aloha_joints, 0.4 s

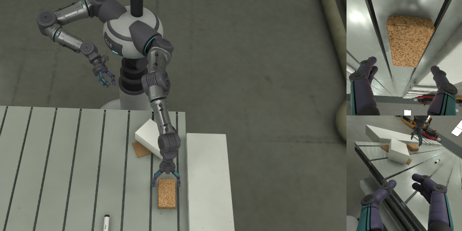R joints 86 25 84 132 19 30 -53, 234 119 109, 16 95 -28, 87 -1 48, 22, tips 0 -17 96, 8 16 96, -8 16 96. L joints 119 33 -48 51 43 -42 -115, 366 575 67, 35 35 -87, -70 71 0, 78, tips 0 45 96, 8 -44 97, -8 -44 96. Torso joints 194. Camera 879 985 1447, -44 -36 -82, -70 71 7
[2.084, 0.584, -0.832, 0.888, 0.743, -0.727, -2.005, 0.94, 0.000, 0.045, 0.096, 0.008, -0.044, 0.097, -0.008, -0.044, 0.096, 1.493, 0.434, 1.458, 2.302, 0.331, 0.519, -0.927, 0.27, 0.000, -0.017, 0.096, 0.008, 0.016, 0.096, -0.008, 0.016, 0.096, 0.194]

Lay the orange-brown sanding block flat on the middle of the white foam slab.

[2.012, 0.618, -0.766, 0.884, 0.759, -0.651, -2.025, 0.93, 0.000, 0.045, 0.096, 0.008, -0.044, 0.096, -0.008, -0.044, 0.096, 1.493, 0.434, 1.458, 2.300, 0.332, 0.518, -0.927, 0.27, 0.000, -0.017, 0.096, 0.008, 0.017, 0.096, -0.008, 0.016, 0.097, 0.194]
